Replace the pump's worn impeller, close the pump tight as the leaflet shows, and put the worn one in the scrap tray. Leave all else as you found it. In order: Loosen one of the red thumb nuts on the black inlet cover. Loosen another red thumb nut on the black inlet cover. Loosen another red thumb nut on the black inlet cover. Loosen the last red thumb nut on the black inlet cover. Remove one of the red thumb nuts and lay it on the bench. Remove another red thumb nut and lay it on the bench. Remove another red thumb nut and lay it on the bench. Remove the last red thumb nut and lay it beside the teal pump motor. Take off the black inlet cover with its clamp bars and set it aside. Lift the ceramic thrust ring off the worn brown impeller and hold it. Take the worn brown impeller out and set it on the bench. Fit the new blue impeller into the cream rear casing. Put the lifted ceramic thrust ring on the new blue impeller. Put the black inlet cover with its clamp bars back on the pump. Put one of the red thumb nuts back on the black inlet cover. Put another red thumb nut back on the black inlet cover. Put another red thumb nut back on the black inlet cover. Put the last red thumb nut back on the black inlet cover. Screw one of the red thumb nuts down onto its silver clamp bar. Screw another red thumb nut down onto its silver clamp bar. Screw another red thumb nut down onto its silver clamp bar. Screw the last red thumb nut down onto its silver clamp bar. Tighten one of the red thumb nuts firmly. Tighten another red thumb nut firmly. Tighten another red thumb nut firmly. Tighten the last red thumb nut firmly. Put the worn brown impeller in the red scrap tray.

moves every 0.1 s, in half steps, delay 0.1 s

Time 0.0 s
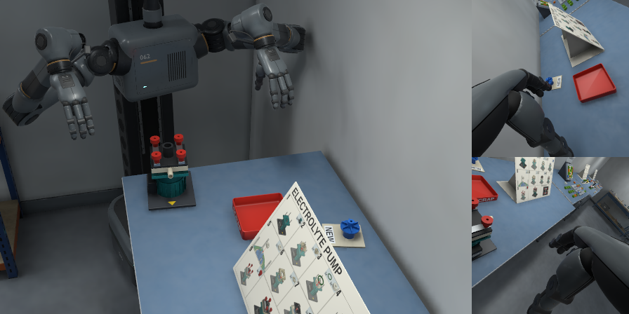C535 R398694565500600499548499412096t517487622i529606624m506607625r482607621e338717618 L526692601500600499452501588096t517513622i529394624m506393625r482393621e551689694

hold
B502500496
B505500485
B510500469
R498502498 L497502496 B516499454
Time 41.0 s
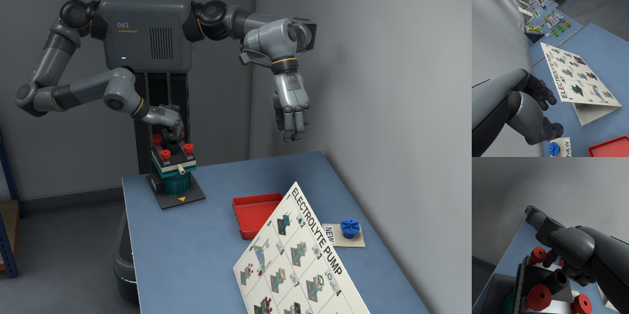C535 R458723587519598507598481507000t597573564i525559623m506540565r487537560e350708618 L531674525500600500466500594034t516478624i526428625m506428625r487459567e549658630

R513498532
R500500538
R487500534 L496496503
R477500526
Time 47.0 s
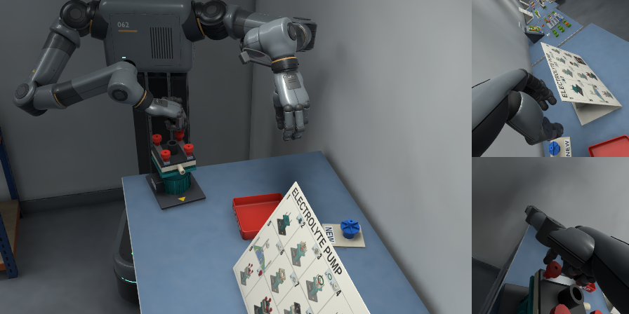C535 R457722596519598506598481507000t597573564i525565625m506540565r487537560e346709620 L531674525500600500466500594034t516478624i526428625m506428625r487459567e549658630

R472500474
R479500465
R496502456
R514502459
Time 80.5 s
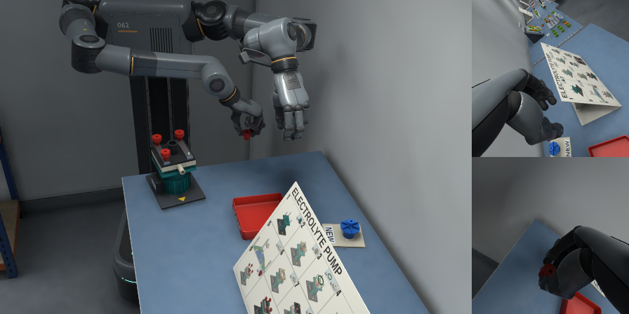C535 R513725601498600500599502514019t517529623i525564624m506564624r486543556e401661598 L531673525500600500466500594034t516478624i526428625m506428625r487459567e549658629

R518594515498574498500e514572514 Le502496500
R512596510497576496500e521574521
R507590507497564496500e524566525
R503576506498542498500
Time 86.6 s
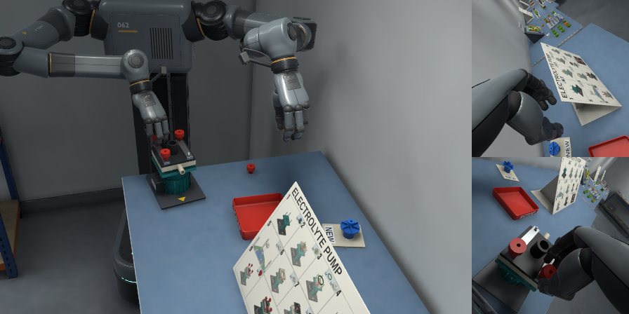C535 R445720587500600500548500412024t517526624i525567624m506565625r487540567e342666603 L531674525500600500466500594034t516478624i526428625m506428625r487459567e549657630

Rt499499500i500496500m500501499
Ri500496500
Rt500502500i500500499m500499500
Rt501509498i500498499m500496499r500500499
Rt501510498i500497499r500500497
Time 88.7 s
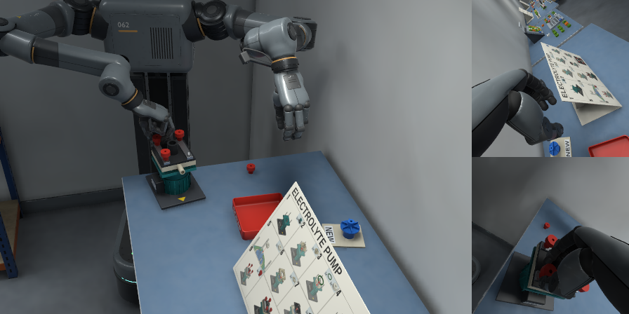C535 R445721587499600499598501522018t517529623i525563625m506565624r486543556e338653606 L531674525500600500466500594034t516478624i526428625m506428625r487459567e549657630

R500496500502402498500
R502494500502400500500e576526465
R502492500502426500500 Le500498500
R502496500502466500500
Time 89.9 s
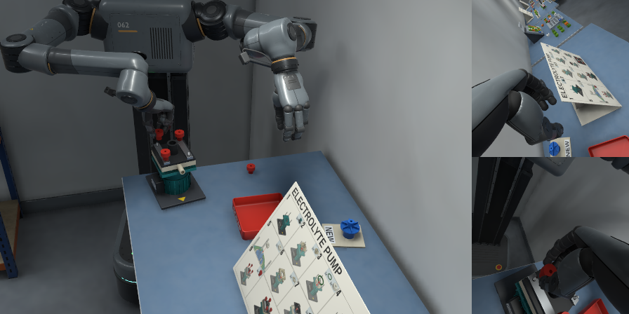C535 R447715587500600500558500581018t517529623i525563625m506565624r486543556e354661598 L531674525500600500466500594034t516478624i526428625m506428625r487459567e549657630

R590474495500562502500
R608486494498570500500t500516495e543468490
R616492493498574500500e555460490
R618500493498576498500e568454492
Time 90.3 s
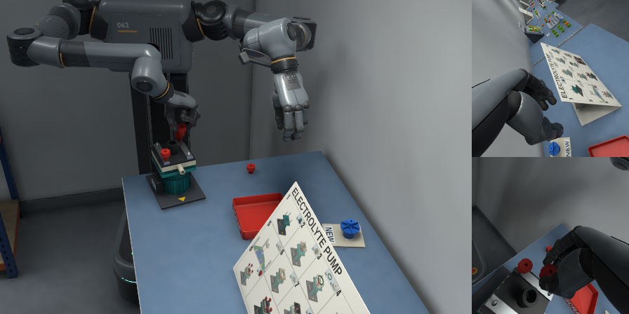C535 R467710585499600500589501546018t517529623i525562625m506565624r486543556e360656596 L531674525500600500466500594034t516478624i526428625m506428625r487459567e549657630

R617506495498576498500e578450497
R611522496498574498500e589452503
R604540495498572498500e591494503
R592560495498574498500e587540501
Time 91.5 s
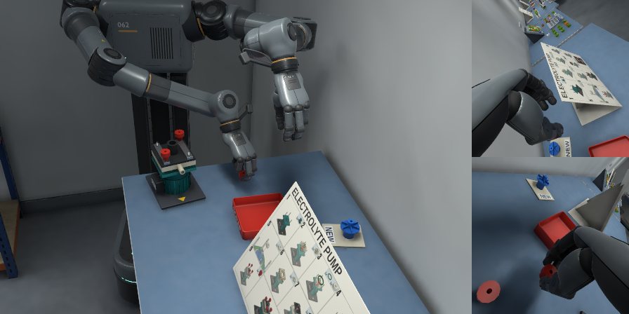C535 R511753583500600501546501411018t516529623i525562625m506565624r486543556e412676605 L531674525500600500466500594034t516478624i526428625m506428625r487459567e549657630

R498534500e504538514
R498520500e501524508
hold
hold
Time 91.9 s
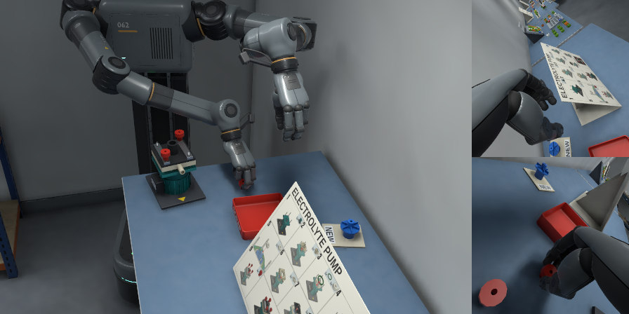C535 R510758583500600500543500410018t516528623i525562624m506565624r486543556e413681606 L531673525500600500466500594034t516478624i526428625m506428625r487459567e549657630

hold
Rt502516496
Rt501508498i500497499m500495498
R498502500500496500500t499500500i500499500m500499500
R500502500500494500500t500499500i500501500m500501500
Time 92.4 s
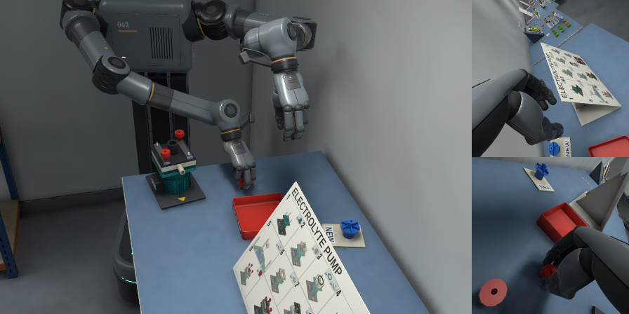C535 R510758583500600500544500410019t516528623i525562624m506565624r486543556e413681606 L531674525500600500466500594034t516478624i526428625m506428625r487459567e549657630

R500502500500494500500t500499500i500502500m500502500
R498502500500496500500t500499500i500503500m500503500
R498500500500496500500t500498500i500503500m500503500
R500496500500494500500t500492500i501510500m500508500r500499504
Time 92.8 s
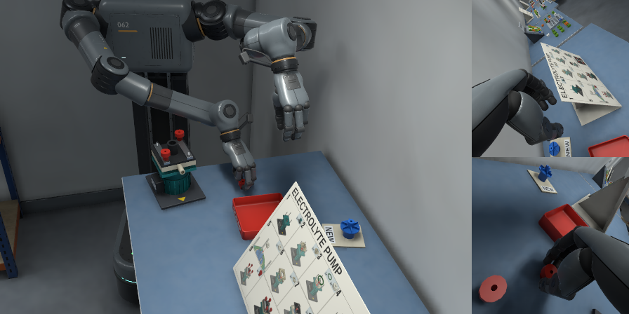C535 R510758583500600500548500412024t516526624i525565625m506568624r486543556e411681606 L531674525500600500466500594034t516478624i526428625m506428625r487459567e549657630

R500492500500494500500t501492500i501511500r500499505
R500480500t501494500r500499505
R500464500r500499506
R498440500500510500500i500501500r500499505
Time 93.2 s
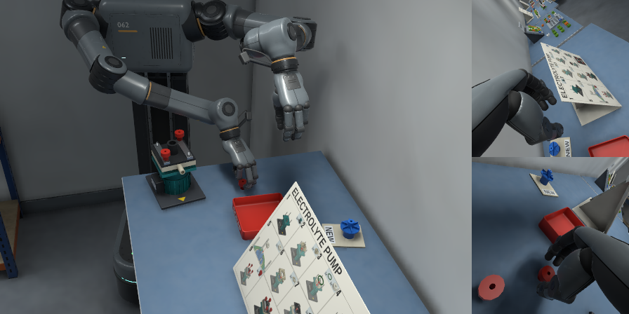C535 R510755583500600500550500413040t517518624i526575625m506575624r487541561e411680605 L531674525500600500466500594034t516478624i526428625m506428625r487459567e549657630

R496416501500520500500r500499504e498456488
R490400501500526500500r500500502e506426487
R482390503500530500500e506394489
R469388507500532502500r500500501e499380494 Le500502500
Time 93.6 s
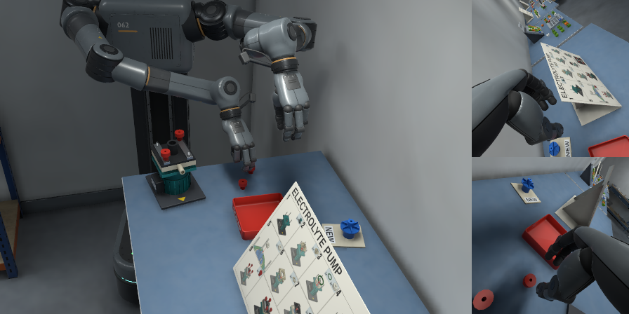C535 R509737583501600500536499407041t517518624i526576625m506575624r487540566e410670602 L531674525500600500466500594034t516478624i526428625m506428625r487459567e549657630

R453392511500534502500e483402494
R434406516500534502500e462432489
R412430519502534502500e443450484
R396456521502534502500
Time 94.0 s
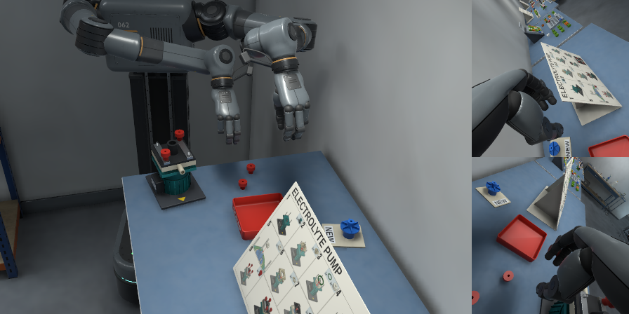C535 R497715586501600499512499401041t517518624i526576625m506575624r487540567e406649600 L531674525500600500466500594034t516478624i526428625m506428625r487459567e549657630

R386480523500534502500
R386498525500532502500
R394510524501530504500e438496489
R412518519501526504500e455498495
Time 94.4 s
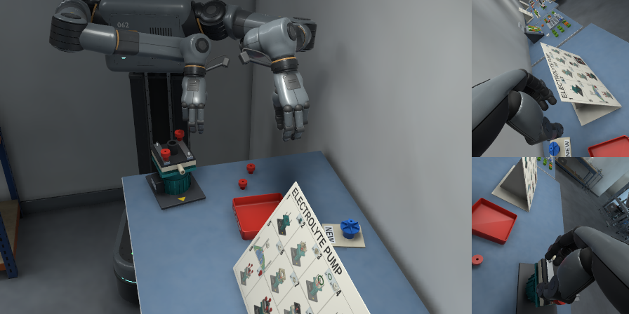C535 R473711591502600499488500401041t517518624i526576625m506575624r487540567e390645596 L531674525500600500466500594034t516478624i526428625m506428625r487459567e549657630

R437526513501520504500
R463524509502514502500
R484514504
R496504501500502502500
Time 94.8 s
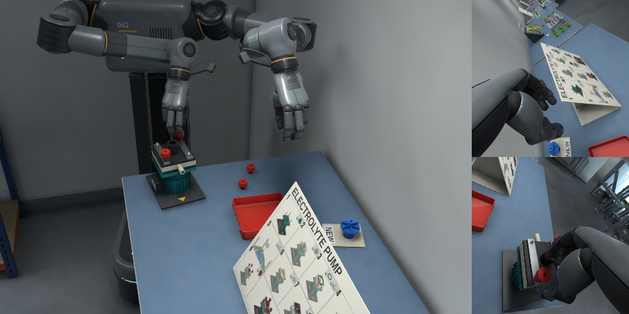C535 R461716594501600500475500403041t517518624i526576625m506575624r487540567e382646595 L531674525500600500466500594034t516478624i526428625m506428625r487459567e549657630

hold
hold
R502510500t500505500i500495500m500495500
R502520500
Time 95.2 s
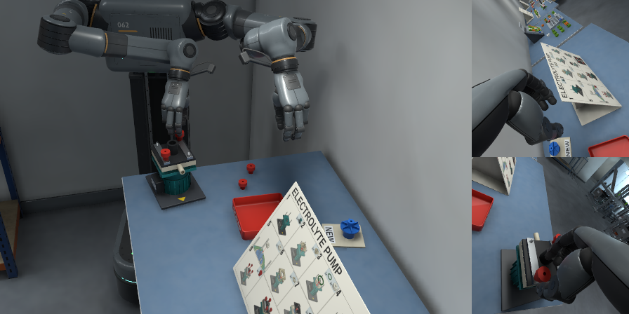C535 R462717594500600500475500403040t517518624i526575625m506574624r487540567e383647595 L531673525500600500466500594034t516478624i526428625m506428625r487459567e549657630

R502520500t500505500i500495500
R502514502t500504500i500495500m500495500
R500508502t500504500i500495500
Rt500504500i500495500m500496500
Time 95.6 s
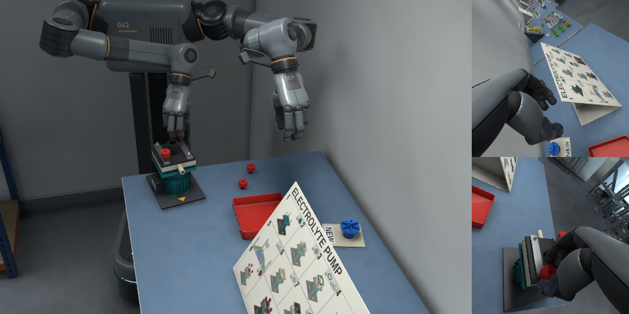C535 R462720594500600500475500403029t517524624i526569625m506569624r487540567e384648595 L531674525500600500466500594034t516478624i526428625m506428625r487459567e549657630

Rt500504500i500495500m500495500
R500500500500498500500t500504500i500495500
Rt500504500i500495500m500501500
Rt500503499i500498499m500498499
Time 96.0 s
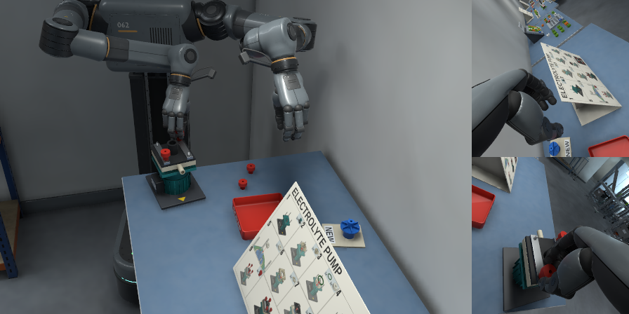C535 R462720594500600500476500403021t517527624i525563625m506566625r487540567e383648595 L531674525500600500466500594034t516478624i526428625m506428625r487459567e549657630

Rt501510497i500496498m500495498r500500498
Rt501512497i500495498m500493498r500500497
R500500502500496500500
R500498502500476500500i500494499r500500497
R498498500500450498500r500500497
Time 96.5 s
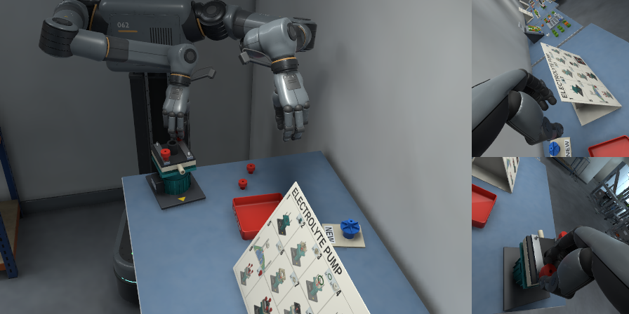C535 R462720594500600500479500402019t517529623i525564624m506565625r487540564e383648595 L531674525500600500466500594034t516478624i526428625m506428625r487459567e549657630

R498500500502420498500e428480505
R498500502502398500500t501512497m500493498r500500497
R498500502502388498500t501514496i500494498m500493497e399484517
R498500502502388498500t501515495i499493497m500492497r500501497
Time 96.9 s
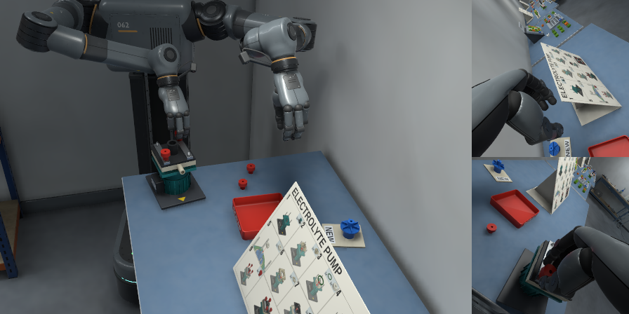C535 R462720594499600500542501409019t517529624i525563625m506565625r487540560e369645596 L531673525500600500466500594034t516478624i526428625m506428625r487459567e549657630

R498500500500392498500t501516495i499492498e429478523
R498502500502396498500r500501498
R498500500502416498500r500501498
R500500498502440498500e519438517
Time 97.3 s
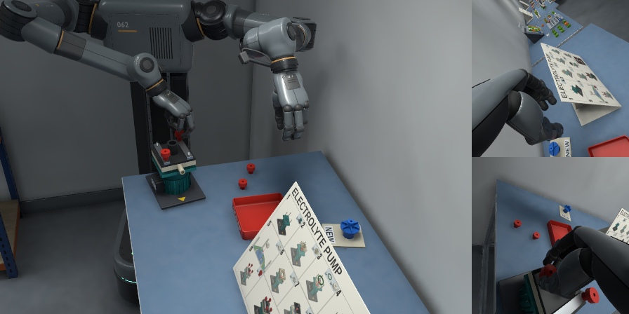C535 R461720595499600500594501466018t517529623i525562625m506564624r487541558e355639601 L531673525500600500466500594034t516478624i526428625m506428625r487459567e549657630

R500500498502454500500
R499500496500458500500e534454511
R502500498500458500500e505510493
R502500498500450500500e478578473
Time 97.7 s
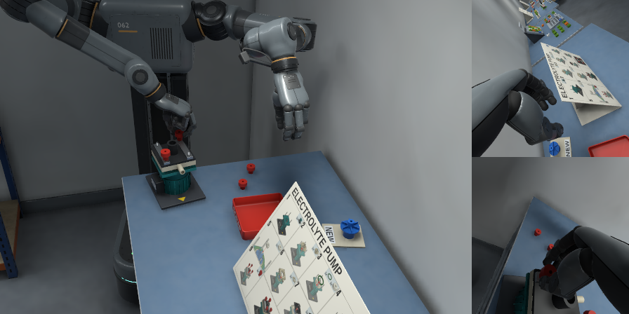C535 R461720595500600499600500502018t517528623i525562625m506564624r487542556e360627604 L531673525500600500466500594034t516478624i526428625m506428625r487459567e549658629

R500500498502438500500
R500500498502432500500
R502500498500422500500
R502498498500404500500
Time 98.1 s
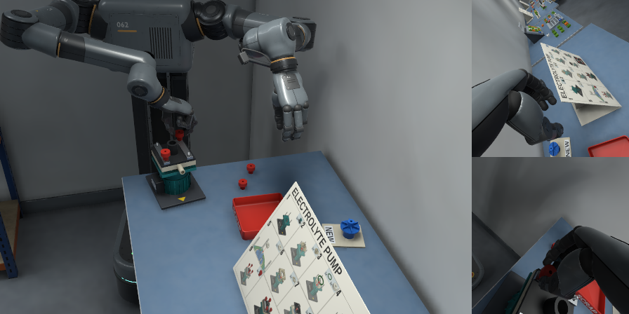C535 R461720594500600499588500547018t517528623i525562625m506564624r487542556e357644598 L531673525500600500466500594034t516478624i526428625m506428625r487459567e549657630

R502498498502392500500e582558478
R504498497502386502500
R506496497500386502500e610524492
R506494499500386500500
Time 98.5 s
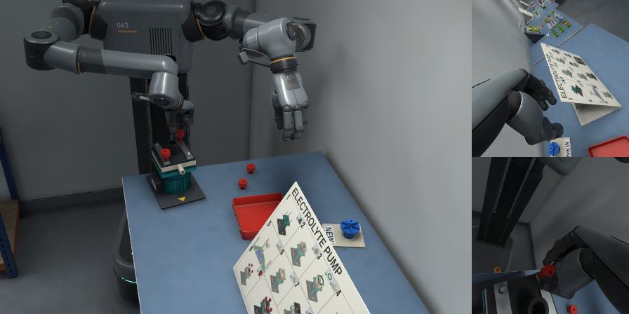C535 R461720594501600500517500599018t517528623i525562625m506564624r487542556e377658594 L531674525500600500466500594034t516478624i526428625m506428625r487459567e549657629

R504494499500408500500e585502504
R502494500500452502500
hold
R500498502
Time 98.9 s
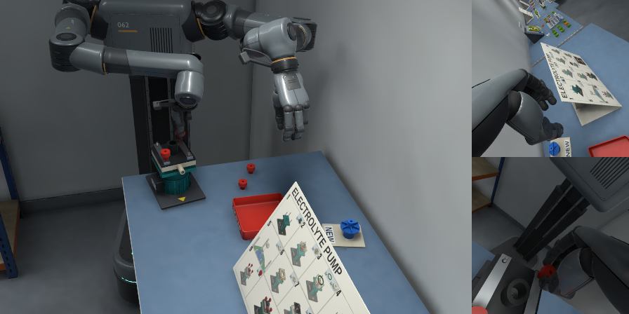C535 R461719594501600500475500597018t517529623i525562625m506564625r487542556e388659595 L531674525500600500466500594034t516478624i526428625m506428625r487459567e549657630

hold
Re498512500
Re496536501
Re494548501
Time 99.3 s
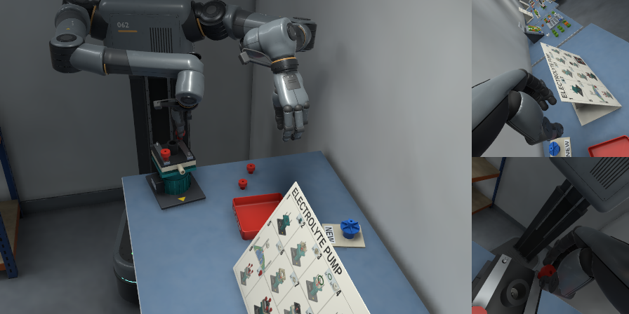C535 R461719594500600500475500597018t517529623i525562625m506564625r487542556e388659595 L531674525500600500466500594034t516478624i526428625m506428625r487459567e549657630

Re498552502
R500496500e499548504
R502484500e500512502
R507472503500510500500e498486498
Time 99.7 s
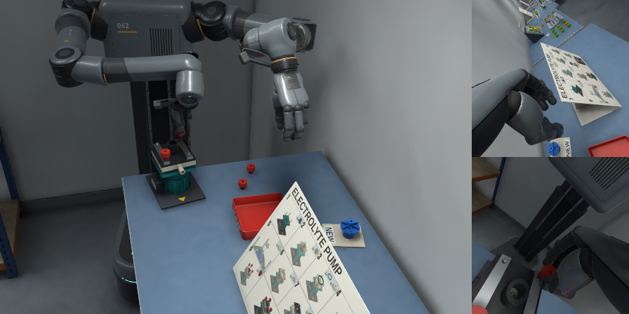C535 R461719594500600500475500597018t517529623i525562625m506564625r487542556e387670595 L531673525500600500466500594034t516478624i526428625m506428625r487459567e549658629

R523460507500540500500t500512497i500495498m500493497r500501500e490484497
R544458510500570500500t500510497i500496498m500494497e483486496
R569472514500594502500t501512497i500495498e481488497
R588484519500606502500t501514496i500494498m500492497
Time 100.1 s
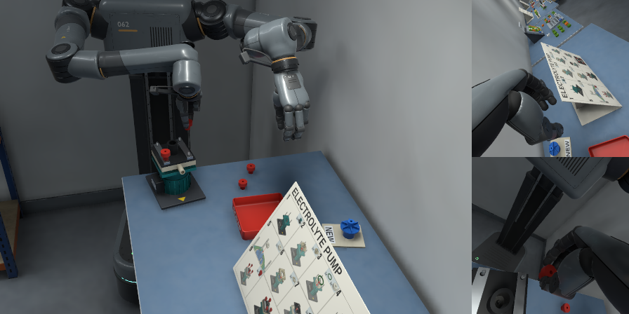C535 R468711595500600500512500599018t516528623i525562624m506565624r486543556e386667595 L531674525500600500466500594034t516478624i526428625m506428625r487459567e549657630

R596498520500610500500t502516496
R592512521500608498500
R575532517498600498500e486480498
R561548513498594498500i500493498m500491497
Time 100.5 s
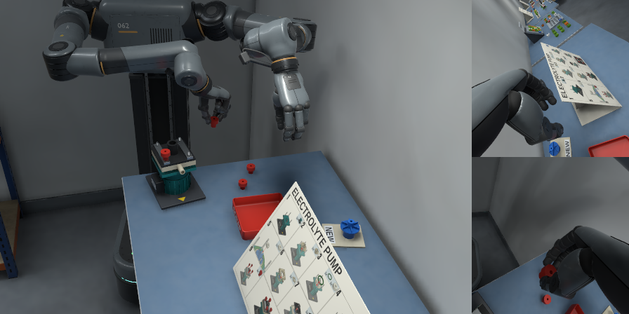C535 R488712599499600500580501560018t516529623i525562624m506565624r486543556e384665594 L531674525500600500466500594034t516478624i526428625m506428625r487459567e549658629

R544560512500588498500e500494500 Le500498500
R532566509500582498500e500532502
R525570508498582498500e511564506
R522578509498590498500e522580513
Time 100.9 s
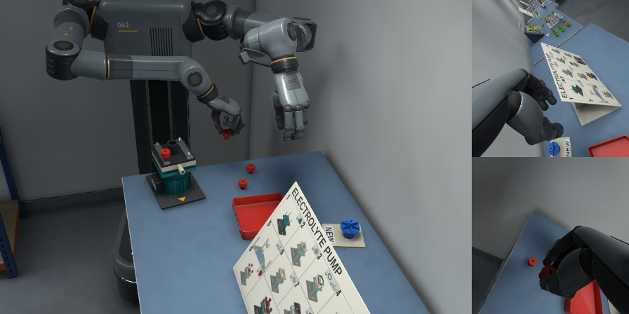C535 R497725601498600501600502499018t516529623i525562624m506565625r486543556e384664594 L531674525500600500466500594034t516478624i526428625m506428625r487459567e549657630

R517586508498598498500
R513592506498602498500e551582529
R509594505496604499500e564576539
R504584501496580499500e556566540
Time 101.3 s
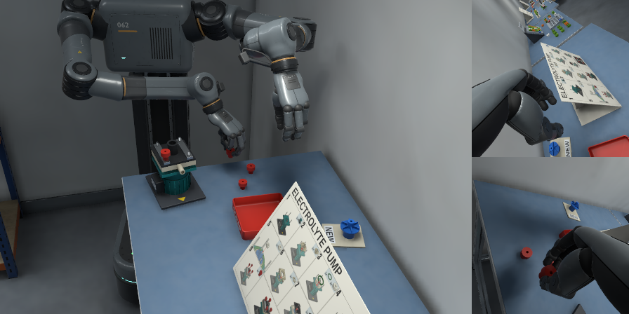C535 R500744602499600502574502433018t516529623i525562624m506565625r486543556e392682598 L531674525500600500466500594034t516478624i526428625m506428625r487459567e549657630

R500570502496548499500e537548533
R498552500498524500500e521528521
R498532500t502514496i500494498
R498516500t502510498i500496499m500493498
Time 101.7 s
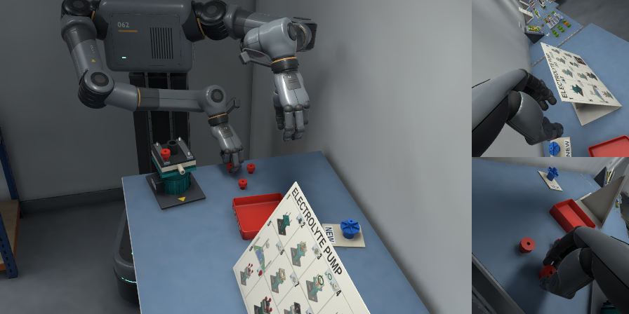C535 R501757602500600501548500412018t516529623i525562624m506565625r486543556e400692605 L531674525500600500466500594034t516478624i526428625m506428625r487459567e549657630

hold
Rt502512497i500495499m500493497
Rt502514496i500494498m500492497
R500500500500500500500t502516495
